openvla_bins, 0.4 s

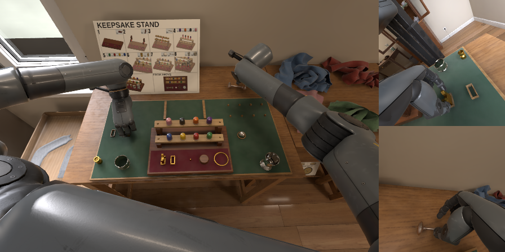R 233 -214 810, -20 48 85, 54 -67 51, 9, tips 17 28 123, 25 64 125, 6 44 75, -13 40 67. L -242 13 689, -1 53 85, -24 -83 51, 12, tips 17 -27 123, 25 -67 124, 6 -44 74, -13 -40 67. Base. Head 14 58. Camera 635, 0 -53 -85

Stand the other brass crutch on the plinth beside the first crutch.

128 128 128 128 128 128 25 128 128 128 128 128 128 128 128 128 128 128 128 128 128 127 128 128 128 30 128 131 128 128 131 128 128 128 128 128 128 128 128 128 128 128 128
